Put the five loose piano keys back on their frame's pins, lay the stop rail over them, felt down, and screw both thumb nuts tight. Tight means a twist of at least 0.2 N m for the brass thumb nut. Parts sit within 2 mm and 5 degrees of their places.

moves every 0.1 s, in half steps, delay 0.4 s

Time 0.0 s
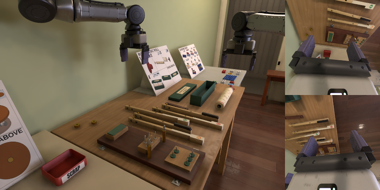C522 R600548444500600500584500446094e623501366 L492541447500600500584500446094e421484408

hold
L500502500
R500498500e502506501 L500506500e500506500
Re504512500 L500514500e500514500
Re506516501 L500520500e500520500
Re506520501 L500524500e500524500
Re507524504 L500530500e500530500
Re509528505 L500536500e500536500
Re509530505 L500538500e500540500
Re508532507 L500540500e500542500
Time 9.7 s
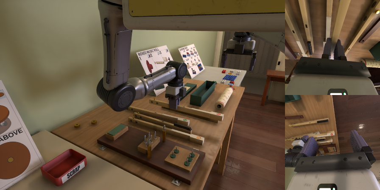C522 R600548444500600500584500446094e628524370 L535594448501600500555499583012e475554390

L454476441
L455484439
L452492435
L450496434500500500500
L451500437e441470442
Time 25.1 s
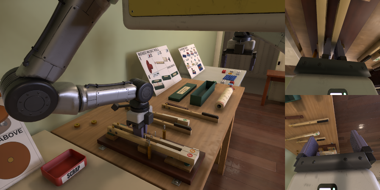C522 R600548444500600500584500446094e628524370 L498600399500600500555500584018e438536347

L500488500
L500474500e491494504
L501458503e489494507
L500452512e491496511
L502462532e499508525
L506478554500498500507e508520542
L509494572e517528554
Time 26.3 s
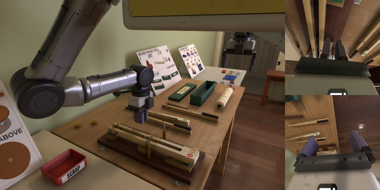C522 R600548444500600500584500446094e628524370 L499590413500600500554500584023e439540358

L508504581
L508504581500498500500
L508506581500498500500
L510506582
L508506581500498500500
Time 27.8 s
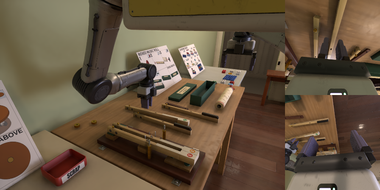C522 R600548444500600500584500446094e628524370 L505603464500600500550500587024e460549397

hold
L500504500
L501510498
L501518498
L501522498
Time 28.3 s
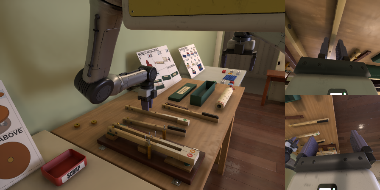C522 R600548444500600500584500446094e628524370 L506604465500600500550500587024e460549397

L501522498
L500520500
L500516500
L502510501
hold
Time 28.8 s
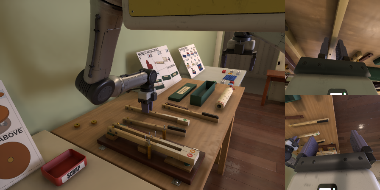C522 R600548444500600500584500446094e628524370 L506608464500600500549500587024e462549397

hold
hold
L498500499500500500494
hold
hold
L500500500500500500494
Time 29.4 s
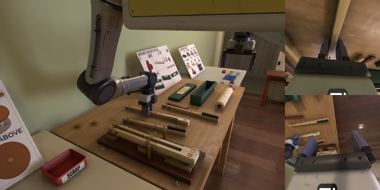C522 R600548444500600500584500446094e628524370 L506611464500600500550500587024e463550397

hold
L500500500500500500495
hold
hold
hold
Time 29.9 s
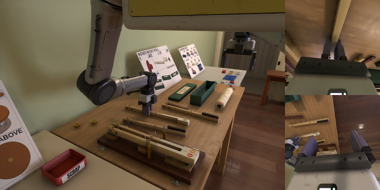C522 R600548444500600500584500446094e628524370 L506611464500600500550500587014e463550397

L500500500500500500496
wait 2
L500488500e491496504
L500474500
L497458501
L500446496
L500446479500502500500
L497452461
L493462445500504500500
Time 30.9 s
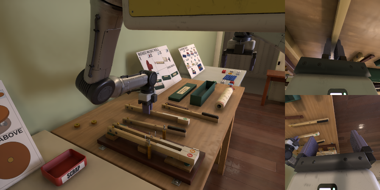C522 R600548444500600500584500446094e628524370 L506607464500600500550500587012e460549397

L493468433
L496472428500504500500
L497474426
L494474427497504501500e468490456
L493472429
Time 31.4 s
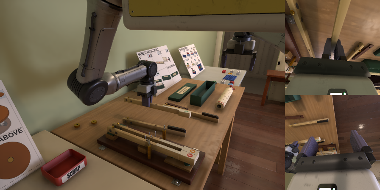C522 R600548444500600500584500446094e628524370 L505595456500600501551499586012e454548390

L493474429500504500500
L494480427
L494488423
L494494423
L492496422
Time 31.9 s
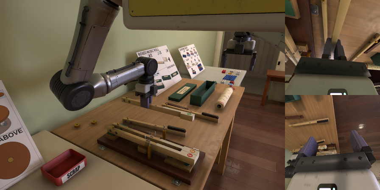C522 R600548444500600500584500446094e628523370 L504588437500600500554500584012e446546377

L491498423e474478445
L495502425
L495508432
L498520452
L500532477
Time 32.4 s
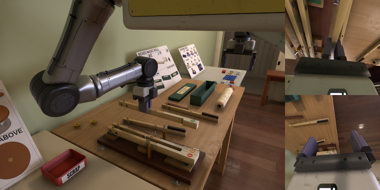C522 R600548444500600500584500446094e628524370 L502585417500600500554499584012e440542361

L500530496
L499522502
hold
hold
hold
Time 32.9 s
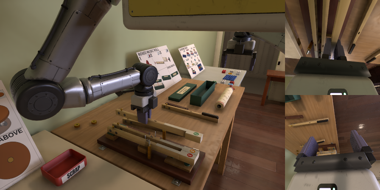C522 R600548444500600500584500446094e628524370 L502590404500600500554500584012e439539353

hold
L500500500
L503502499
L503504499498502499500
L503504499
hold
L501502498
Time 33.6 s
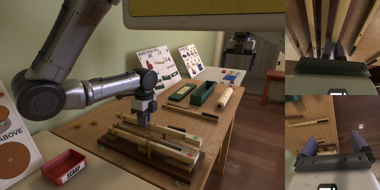C522 R600548444500600500584500446094e628524370 L502592405500600500554500584012e439539353

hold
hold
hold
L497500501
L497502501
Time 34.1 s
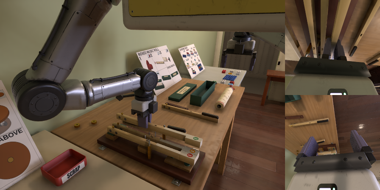C522 R600548444500600500584500446094e628524370 L502593404501600500555500583012e439539353

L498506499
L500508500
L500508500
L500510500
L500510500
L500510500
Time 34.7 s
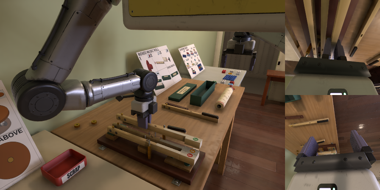C522 R600548444500600500584500446094e628524370 L502594404501600500555500583012e439539353

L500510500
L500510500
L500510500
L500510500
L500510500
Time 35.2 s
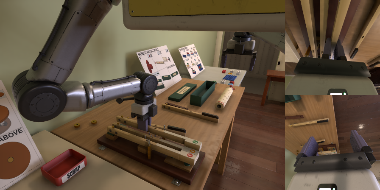C522 R600548444500600500584500446094e628524370 L502596404501600500555500583012e440540352

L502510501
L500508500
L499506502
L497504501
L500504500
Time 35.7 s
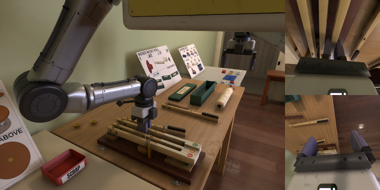C522 R600548444500600500584500446094e628524370 L502599404501600500555500583012e440540352

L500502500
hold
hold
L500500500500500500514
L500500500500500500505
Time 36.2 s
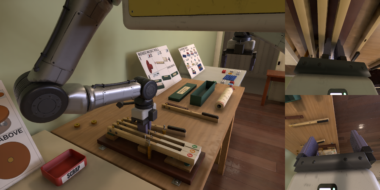C522 R600548444500600500584500446094e628524370 L502601404501600500555500583012e441540352

hold
hold
hold
hold
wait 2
L500488500e493496505
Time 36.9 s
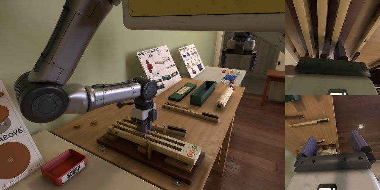C522 R600548444500600500584500446094e628524370 L502601404501600500555500583017e441540352

L500474500
L499458502
L499452509500498500500
L498460527500496500500
L497478549500492500507
L493496568500490500500
L492506577500488500500
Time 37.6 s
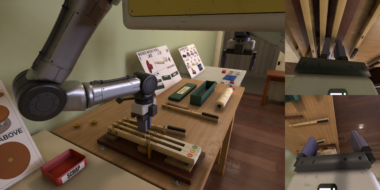C522 R600548444500600500584500446094e628523370 L502593405501600500555500584017e439539353

L490510580502488501500e514516555
L491514578502488501500
L495524569500490500500
L502536552500494500500
L506544534
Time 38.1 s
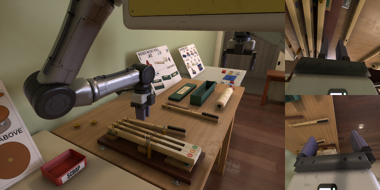C522 R600548444500600500584500446094e628524370 L500592422501600500547500588024e442543364

L507546520
L506536510
L504522505
L501510503
hold
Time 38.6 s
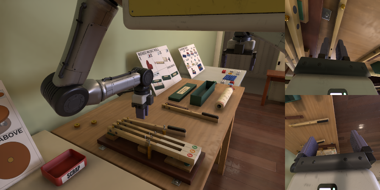C522 R600548444500600500584500446094e628524370 L500601434500600500543500590024e448547372

hold
hold
L500504500
L500508500
L502514501500498500500
L503518499
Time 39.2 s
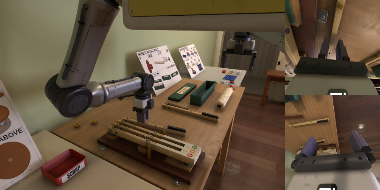C522 R600548444500600500584500446094e628524370 L500604435500600500543500590024e449547372

L503520499
L501518498
L500512500
L500506500
L502504501
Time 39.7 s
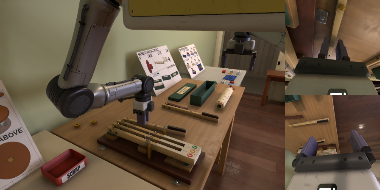C522 R600548444500600500584500446094e628524370 L501608435500600500542500591024e450548372

hold
L500500500
L500498500500500500493
hold
L500500500
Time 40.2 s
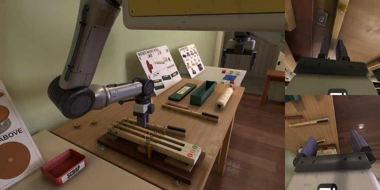C522 R600548444500600500584500446094e628524370 L501610435500600500542500591024e451548372

hold
L500500500500500500493
hold
L500500500500500500495
hold
hold
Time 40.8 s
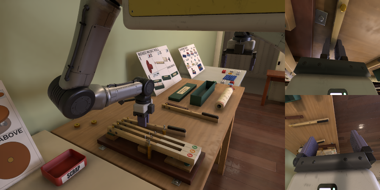C522 R600548444500600500584500446094e628524370 L501609435500600500542500591014e451548372

hold
L500490500
L500476500
L498458499
L498444496e481490505
L496436491500506500500
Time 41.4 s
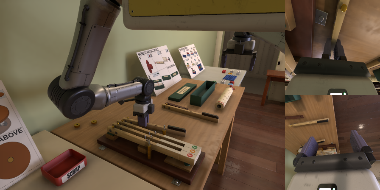C522 R600548444500600500584500446094e628524370 L501609435500600500542500591012e451548372

L496432484500512500500
L492432474500516500500
L490436466499516502500
L486450457499514502500
L485466447500510500500
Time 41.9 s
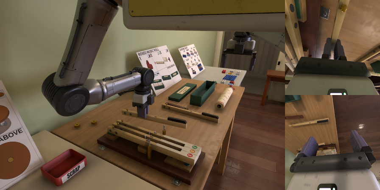C522 R600548444500600500584500446094e628524370 L500595433500600501546499589012e445545372

L480484435
L477494429499502502500e465470445
L475498428501500503500e467466441
L477500429e469464438
L477502429e474462437
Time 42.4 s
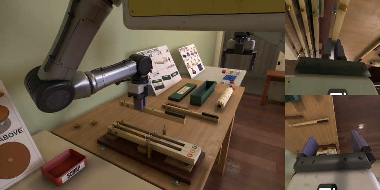C522 R600548444500600500584500446094e628524370 L497583421500600501555499584012e437540364

L480508435499500502500e479464444
L486518457e490476462
L493530480e498492480
L499530495e502502492
L501520498e504502498
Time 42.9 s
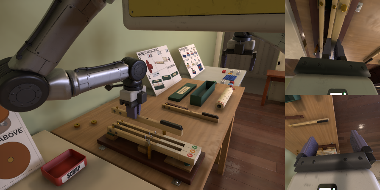C522 R600548444500600500584500446094e628523370 L491584402498600501555500584012e430530349

L500510500e501500498
hold
hold
hold
L500500500502500501500
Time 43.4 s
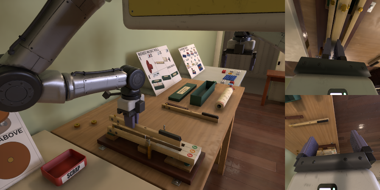C522 R600548444500600500584500446094e628523370 L490589399498600501555500584012e430530346

L500502500
L500506500
L500510500500498500500
L500510500
L500510500
L500512500
L502512501502500501500
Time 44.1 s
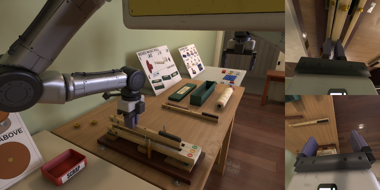C522 R600548444500600500584500446094e628523370 L490590400498600502555500584012e431530346

L500512500
L500510500
L500510500
L500510500
L500510500
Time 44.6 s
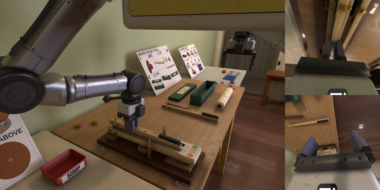C522 R600548444500600500584500446094e628523370 L490593399497600502554500584012e432531345

L500508500
L500506500
hold
hold
L502502501
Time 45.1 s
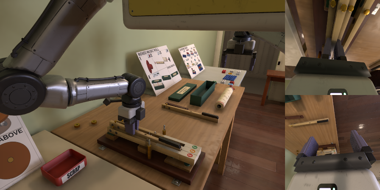C522 R600548444500600500584500446094e628523370 L490596399497600502554500584012e432531345

L500504500
hold
L500504500
hold
hold
L500504500501500503515
L500504500501500503508
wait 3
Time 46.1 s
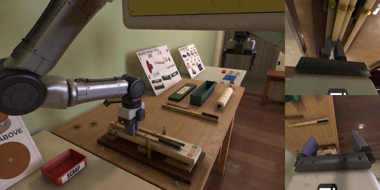C522 R600548444500600500584500446094e628523370 L490597400497600502554500584012e433531345

hold
hold
hold
L500492500
L502480501
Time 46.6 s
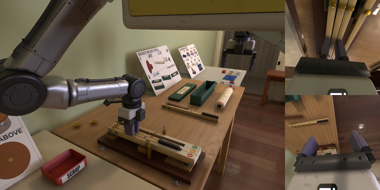C522 R600548444500600500584500446094e628523370 L490597400497600502555500584020e433532345

L506466506e492498509
L511464513
L527474534
L543490550499500497504
L551500560
L553502561
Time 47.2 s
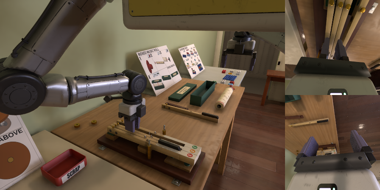C522 R600548444500600500584500446094e628524370 L491591401496600502555500584020e432532347

L553504561500502500500e549544563
L554504559e550540566
L554504559e552534562
L554504559498500499500
L554504559
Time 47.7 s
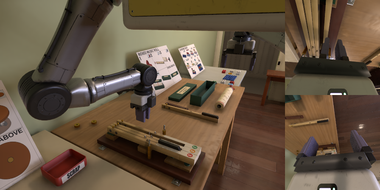C522 R600548444500600500584500446094e628524370 L503590415497600502555500584020e443543360

L553504561499502497500
L553502561
L552502558
L552502558
L551504560500502500500
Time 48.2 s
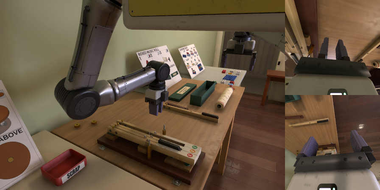C522 R600548444500600500584500446094e628524370 L517591431498600501556500583024e457551376

L553502561e552502558
L553502561499502497500e552500558
L553502561e554498555
L551504560e556494551
L550502557e556490551
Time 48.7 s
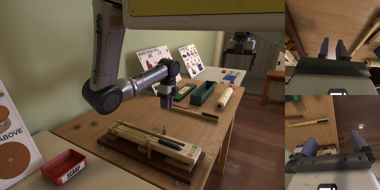C522 R600548444500600500584500446094e628523370 L530592446498600501557500582024e472554390

L548506556
L543518550
L534534541498502499500
L523542527
L512542519501500498500
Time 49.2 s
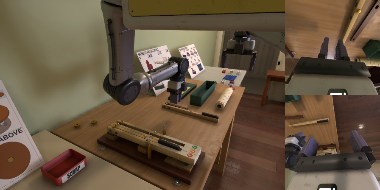C522 R600548444500600500584500446094e628524370 L543593462499600500557500582024e486552404

L506534510
L502524504
L502510501
hold
L500500500
